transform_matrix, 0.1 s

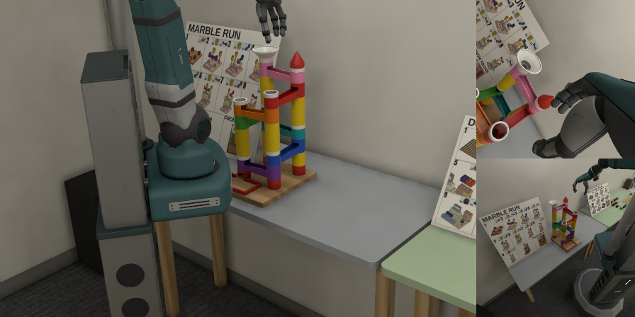R 331 304 478, 11 -6 -99, 56 83 1, 57, tips 15 11 124, 21 83 125, 4 83 125. Base. Camera -5 -1346 855, 12 91 -40, 99 -16 -6
matrix: -0.823 0.557 0.109 0.331 0.555 0.830 -0.056 0.304 -0.122 0.014 -0.992 0.478; gripper: 0.057; thumb: 0.015 0.011 0.124; index: 0.021 0.083 0.125; middle: 0.004 0.083 0.125
base: 0.000 0.000 0.000

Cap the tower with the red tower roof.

done
